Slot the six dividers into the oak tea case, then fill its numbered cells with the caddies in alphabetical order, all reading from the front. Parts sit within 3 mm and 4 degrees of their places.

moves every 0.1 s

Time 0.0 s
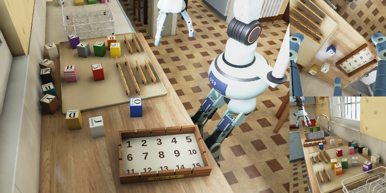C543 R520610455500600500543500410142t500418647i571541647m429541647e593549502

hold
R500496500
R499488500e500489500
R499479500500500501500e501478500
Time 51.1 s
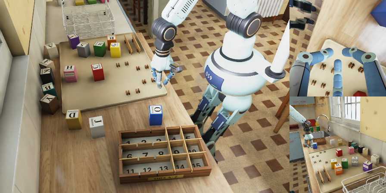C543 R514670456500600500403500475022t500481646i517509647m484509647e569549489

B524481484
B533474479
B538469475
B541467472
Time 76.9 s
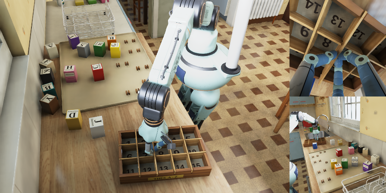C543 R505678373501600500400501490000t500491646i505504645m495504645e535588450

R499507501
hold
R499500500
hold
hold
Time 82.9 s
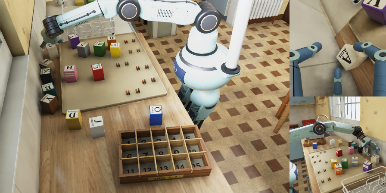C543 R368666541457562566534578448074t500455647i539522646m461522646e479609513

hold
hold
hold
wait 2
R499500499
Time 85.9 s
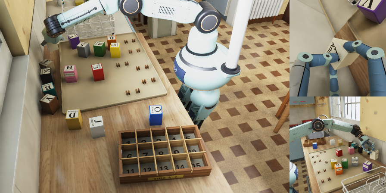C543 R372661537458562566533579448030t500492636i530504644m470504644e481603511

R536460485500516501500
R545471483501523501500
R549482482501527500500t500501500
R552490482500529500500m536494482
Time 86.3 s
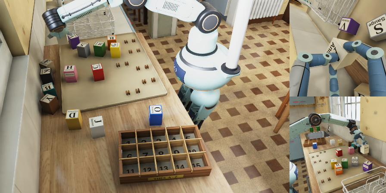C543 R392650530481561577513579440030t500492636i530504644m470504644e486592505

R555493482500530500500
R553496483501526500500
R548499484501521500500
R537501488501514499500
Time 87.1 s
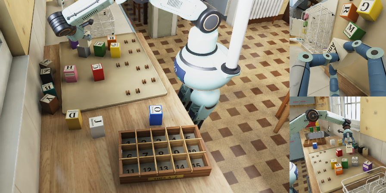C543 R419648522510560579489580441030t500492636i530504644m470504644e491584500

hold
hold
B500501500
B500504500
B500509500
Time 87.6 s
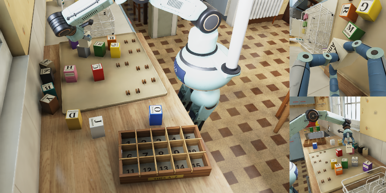C543 R419649521510560579489580441030t500492636i530504644m470504644e491585499

Rm537494482 B500514500
B500519500
B500523500
B500526500
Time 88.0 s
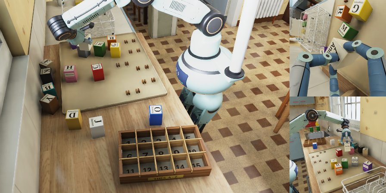C543 R422649513510560579489580441030t500492636i530504644m470504644e493585492

B500529500
Rm537495482 B500532500
B500534500
B500536500
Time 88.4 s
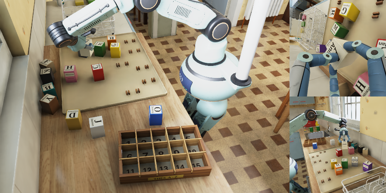C543 R426649499510560579489580441030t500492636i530504644m470504644e497585479

B500538500
B500538500
B500537500
B500536500
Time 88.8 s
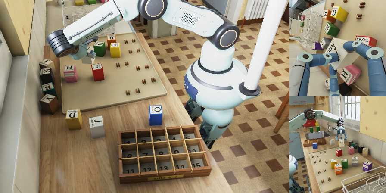C543 R430648483510560579489580441030t500492636i530504644m470504644e502585463

B500535500
B500533501
B500530501
B500527500
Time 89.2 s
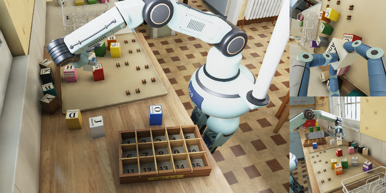C543 R434648469510560579489580441030t500492636i530504644m470504644e506585449

B500523499
Ri463495482 B500519500
B500515500
B500511500
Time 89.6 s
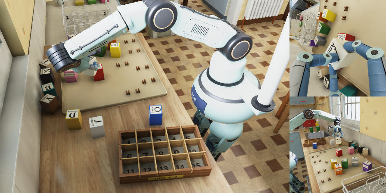C543 R436648462510560579489580441030t500493636i530504644m470504644e508585441

B500506500
hold
hold
R505500492499501501500
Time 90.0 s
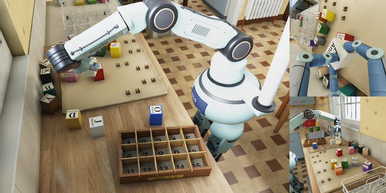C543 R437649461510560579489580441030t500493636i530504644m470504644e509585439

R512499482498503503500
R518498475493510511500
R522497474487518518500m537496482
R522497476483523520500
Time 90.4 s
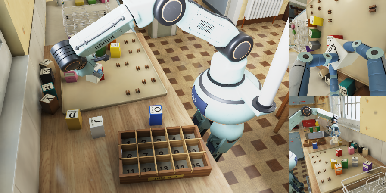C543 R445648450511572568464567435030t500493636i530504644m470504644e513577438

R520498477481527520500
R518499478481530519500
R518499479482532517500
R518499480482533514500
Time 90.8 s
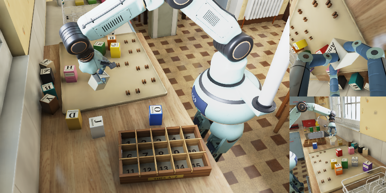C543 R453648440513590541422535448030t500493636i530504644m470505644e521566442

R518499480481534511500
R518498478481534509500
R518497476482535506500
R517498476482536503500
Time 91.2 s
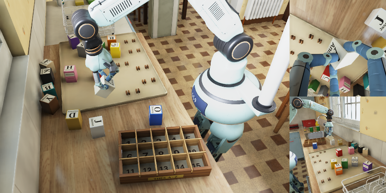C543 R461648429515598509402516487030t500493636i530504644m470505644e529557448

R514499477482536500500
R513499478483535497500
R513500478483535494500
R512500477482535492500
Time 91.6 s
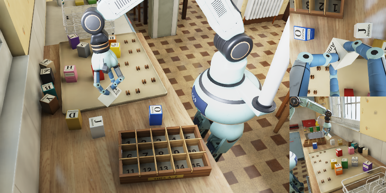C543 R466648420516597481407521528030t500493636i530504644m470505644e533553452

R511499477482535489500i463496482
R510500478483533486500m538496482
R509502480483532484500
R509502481483530481500
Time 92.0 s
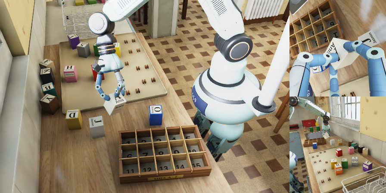C543 R472648408516583446441552562029t500493636i530504644m470505644e535551456

R510502481483529479500
R510504480483527476500i462496482
R511507479483525475500
R512516475486520478500
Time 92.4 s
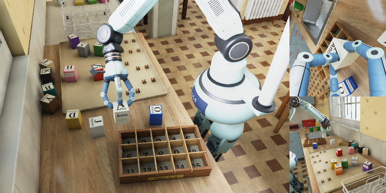C543 R476650398516561423489579560029t500493636i530504644m470505644e531553457

R513522473489514483500
R510524481493507490500
R505520492
R502511498
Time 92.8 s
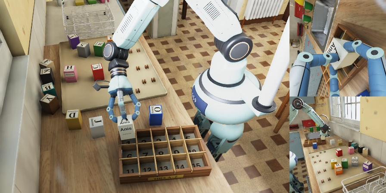C543 R480659391516553417505584554029t500493636i530504644m470505644e525559454

hold
hold
hold
R500507499501501500500
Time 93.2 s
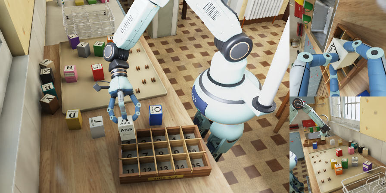C543 R480659391516553417504584554029t500493636i530504644m470505644e525559454

R501513498501501499500
R501511498
R500505500
R499502503
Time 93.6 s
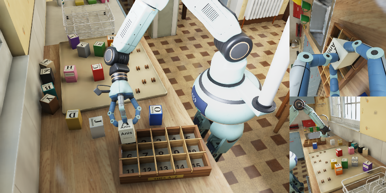C543 R480663391516553417506584555029t500493636i530504644m470505644e523561453

R497501505
R497501503
R499502501501500500500
R502505498502500502500
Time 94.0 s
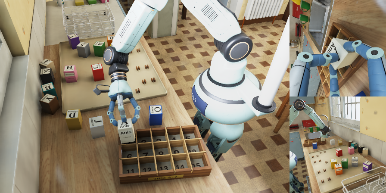C543 R479664392516554417506583555029t500493636i530504644m470505644e522561454

R503505497503500504500
R502503498m538495481
R501501500
hold
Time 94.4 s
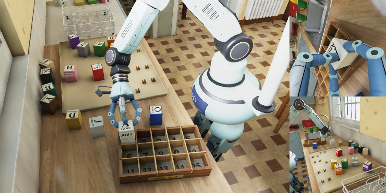C543 R480665391514556419503582557029t500493636i530504644m470505644e523561453

hold
R503502497504500504500
R506506495508500508500
R506508495507500508500
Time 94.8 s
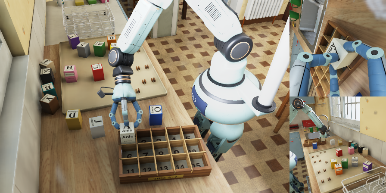C543 R482667390509563423497578563029t500493636i530504644m470505644e526559452

R504511497505500505500
R501512499
R500511501
R500507500
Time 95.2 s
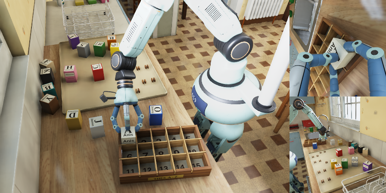C543 R482672390508565425495576565029t500493636i530504644m470505644e525559450

R500504499
hold
hold
Ri461497481
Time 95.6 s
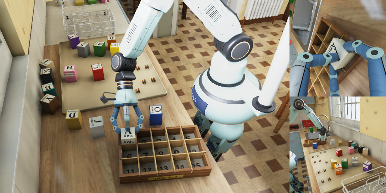C543 R482673389508565425495576565029t500493636i530504644m470505644e525560450

hold
Ri469494486m530493486
R500499497i489498497m511498497
R500498493t500499500i501500500m499501500
R500496492t500497500i503502500m498503500
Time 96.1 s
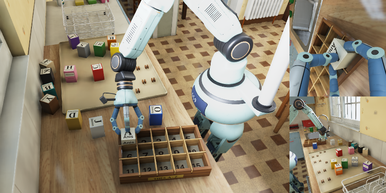C543 R482672388508565425495576565031t500493636i531504644m468504644e525560449

R501495492t500495501i504503500m497503500
R501494495t500477507i511511501m490510501
R500492498t500473509i508515502m491515502
R500487499t500476507i502512502m498511502
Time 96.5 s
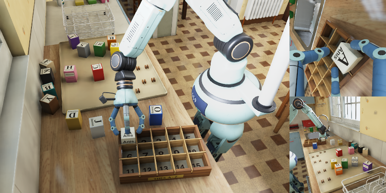C543 R482670386508565425495576565058t500473643i539514645m461514646e527558448

R497481501t500487504m502506501
R487475511500501500500t500493501i497502500m503502500
R474471522500504500500t500494501i500503500m500502500
R461478531500510500500m499502500
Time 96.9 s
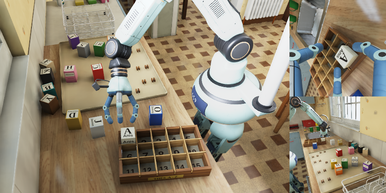C543 R475658392504565424498576565070t500457646i538521646m462521646e530555452

R452489536501515500500t500497500
R448497538501519500500
R448500536501521501500t500499500
R449501535501522501500
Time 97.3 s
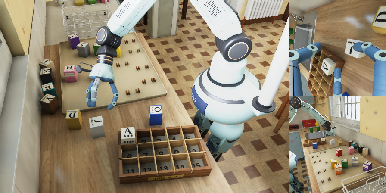C543 R452656408483566427516575564073t500455646i538522646m461522647e527556459

R450501533501522500500
R451502534501522500500
R452503536502523500500
R453503537502523500500
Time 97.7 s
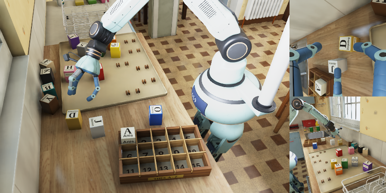C543 R430657424462568437537573557074t500455647i538522646m461522647e523560463

R453503538501522500500
R450502537501522500500
R448501537502522500500
R447501537502521500500
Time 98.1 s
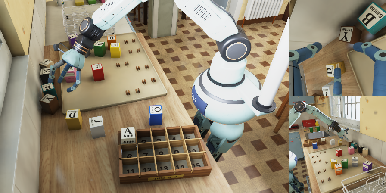C543 R409658440445569453553572544074t500455647i538522646m461522647e517566467

R449502536501519500500
R456511532501514501500
R467520525501508501500
R481522515500504501500
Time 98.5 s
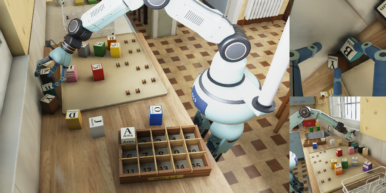C543 R393662452439570463560572536074t500455647i538522646m461522647e508578470

R492518506
R498510501
R500504499
hold
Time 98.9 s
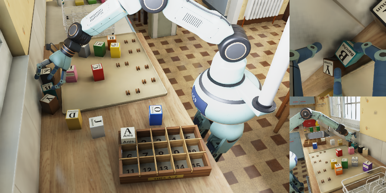C543 R391667454438569464560572534074t500455647i538522646m461522647e506582471

hold
R499507499500501500500
R498514498500502500500t500504500i497498500m503498500
R498515499t500508499i491494499m510495499
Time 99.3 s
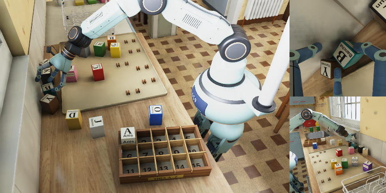C543 R390671453437569465561572534070t500457647i537522646m463521647e505583471

R499510500t500503500i497498500m503499500
Rt500510498i488493497m512493497
R500501500t500498501i502502501m497502501
Ri503502501
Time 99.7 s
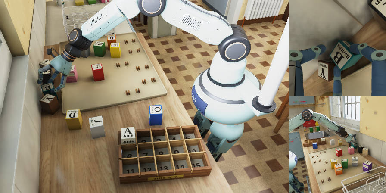C543 R390673453437569465561572533057t500464646i532518646m468518646e504585471

Rt500495501i504504501m496504501
Rt500507500i495497500m505497500
R501501501t500512500i490494500m511494500
Rt500512500i490494500m511493500
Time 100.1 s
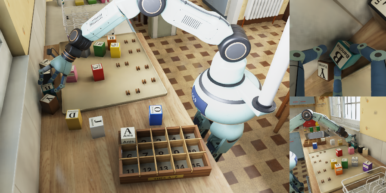C543 R390673454437569465561572533053t500468647i532517647m468517648e504585471

R502501502t500502499i497499499m504498499
R503500503t500507496i485493494m516493493
R504499503t500517491i471486486m529486485
R504498502t500525488i463481479m537481478
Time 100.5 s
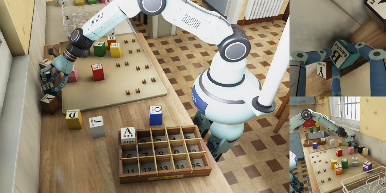C543 R392673455437569465561572533039t500482641i531510645m470509645e504584471

R503490501t500517492m536485480
R501479500t500506497m535490482
R500463500t500499501i464493482
R501451497501498500500
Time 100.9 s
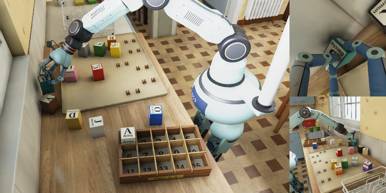C543 R392661455437569465560572534030t500492636i531504644m470503644e507579471

R508452483502491500500
R517461467502484500500
R526477457503478500500
R533490453504473500500
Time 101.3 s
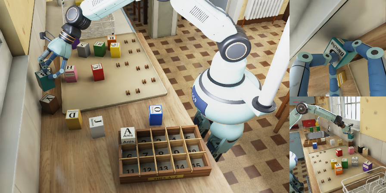C543 R401647440447571453549571551030t500492636i531504644m470503644e513570468

R538498453504470501500
R541500455503470501500
R544500455502469501500
R547499455502468501500i464494483
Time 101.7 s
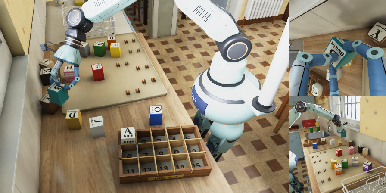C543 R419647420470573438520568570030t500492636i531504644m470503644e517566463

R549500457502466501500
R550502460502464501500
R551502462501462501500
R551501463500462500500t500501500
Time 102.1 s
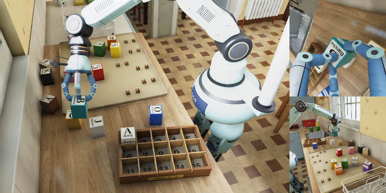C543 R439647405499574433485566574030t500492636i531504644m470503643e518565457

R548501466500461499500m535495483
R545501470499461499500
R543502475498461498500
R542501480498461497500
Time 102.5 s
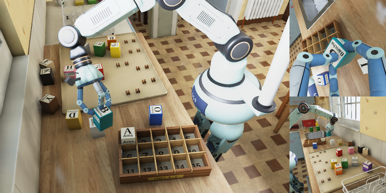C543 R462647391540574446445567550030t500492636i531504644m470503643e516569448

R542501485497461496500
R541501489497462494500
R541501493497462492500
R540502496497463491500
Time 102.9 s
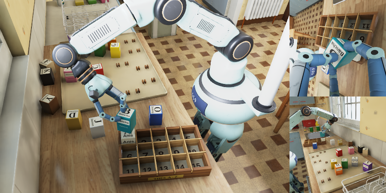C543 R479647388566569470433572517030t500492636i531504644m470503643e514577438

R535506498497466490500
R529511500497470490500
R519516501498480493500
R510517501499490496500
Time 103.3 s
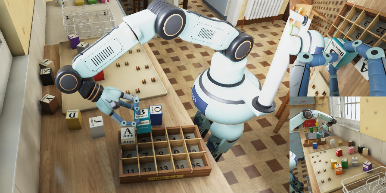C543 R492652389581559499441580486030t500492636i531504644m470503643e513585429

R504511501t500501499
R501504501500499499500
R500500500
hold
hold
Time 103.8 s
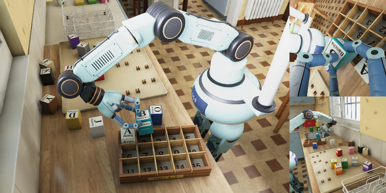C543 R492654389582558501443581485029t500493636i531504644m470503643e513587428

R499500499499500502500
R499502498498500503500
R500510498498500502500
R501518499
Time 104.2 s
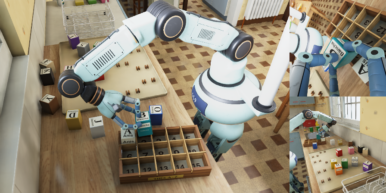C543 R492656389580560500441579483029t500493636i530504644m470503643e513586428

R501519499
R500515500
R499509500m536496484
R499505501
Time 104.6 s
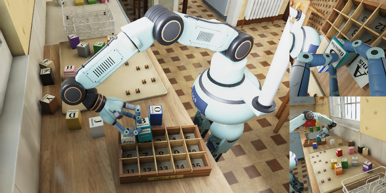C543 R492662389580560500441579483029t500493636i531504644m470503644e512589427

R497503502
R494502503
R495502502
R499504501500500501500
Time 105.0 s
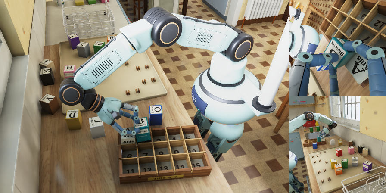C543 R490663389580560500441579483029t500493636i531504644m470503644e511591427

R502505499502500502500
R503505498503500503500m536496483
R502503498502500503500
hold
